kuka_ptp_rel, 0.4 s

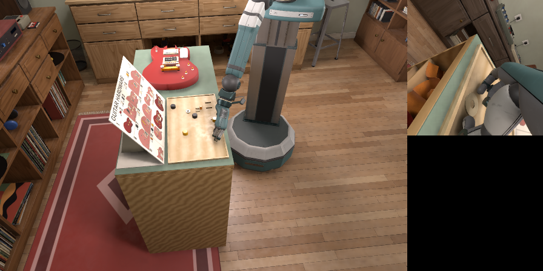R joints 16 84 59 -5 -33, 744 -201 865, 6 -36 -93, 99 17 0, 28, tips 16 17 106, 16 77 108, 7 44 74. Torso joints 844. Base. Camera 1562 -25 1728, -67 -19 -72, -25 97 -2

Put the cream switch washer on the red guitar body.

PTP_REL {A1 0.00, A2 -0.05, A3 0.08, A4 -0.04, A5 0.00}
GRIP(19.4)
SET_thumb({thumb_x 1.1, thumb_y 5.2, thumb_z 0.1})
SET_index({index_x 0.0, index_y -8.4, index_z -0.2})
